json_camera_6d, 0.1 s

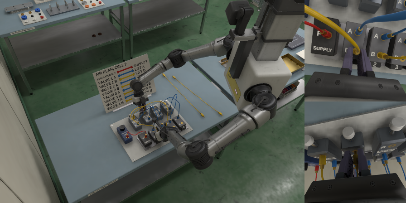R -62 51 1737, 25 90 35, 84 -38 38, 15. L 40 210 1604, -33 19 92, 84 -38 38, 15. Base. Camera 1422, 4 -65 -76
{"right": {"position": [-0.062, 0.051, 1.737], "rotation": [-0.477, -0.195, 0.857, 0.842, -0.383, 0.381], "gripper": 0.015}, "left": {"position": [0.040, 0.210, 1.604], "rotation": [-0.423, -0.905, 0.033, 0.843, -0.380, 0.381], "gripper": 0.015}, "base": [0.000, 0.000, 0.000]}

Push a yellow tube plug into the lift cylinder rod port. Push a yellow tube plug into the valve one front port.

{"right": {"position": [-0.062, 0.049, 1.737], "rotation": [-0.503, -0.307, 0.808, 0.844, -0.378, 0.381], "gripper": 0.012}, "left": {"position": [0.042, 0.210, 1.602], "rotation": [-0.464, -0.872, 0.157, 0.843, -0.380, 0.380], "gripper": 0.012}, "base": [0.000, 0.000, 0.000]}
